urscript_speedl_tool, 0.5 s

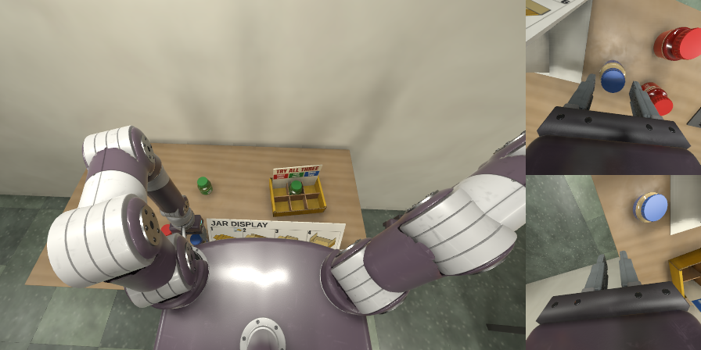R 418 749 188, 0 100 0, -98 0 18, 24. L -249 805 213, 1 99 -13, -100 0 -5, 62. Base. Camera 909, 0 86 51, 100 0 0

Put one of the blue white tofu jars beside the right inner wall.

speedl(in_tool([0.000, 0.000, 0.000, 0.00, 0.00, 0.00]), a=5) # right
rq_move(189) # right
speedl(in_tool([0.003, 0.000, 0.014, 0.00, 0.01, -0.02]), a=5) # left
rq_move(87) # left
set_base([0.000, 0.000, 0.000])
